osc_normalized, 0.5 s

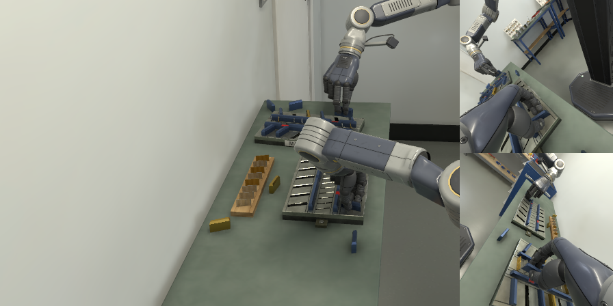R 455 -228 77, 7 6 -100, 25 97 7, 5, tips 15 35 124, 24 55 126, 7 56 125, -10 43 56, -22 42 51. L 400 171 39, -2 -8 -100, 32 95 -8, 14, tips 15 -32 124, 23 -61 125, 7 -61 126, -10 -43 56, -22 -42 51. Base. Camera 304 1344 759, 26 -85 -45, -97 -25 -8

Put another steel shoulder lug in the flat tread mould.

[0.207, 0.692, 0.017, -0.013, -0.068, 0.481, 1.00, 0.000, 0.000, 0.000, 0.000, 0.000, 0.000, 0.000, 0.000, 0.000, 0.000, 0.000, 0.000, 0.000, 0.000, 0.000, -0.014, 0.083, 0.210, -0.006, 0.001, 0.301, 0.60, -0.001, 0.001, -0.001, 0.000, -0.020, 0.000, 0.000, -0.019, 0.000, 0.002, 0.016, 0.046, 0.003, 0.013, 0.037, 0.000, 0.000, 0.000]
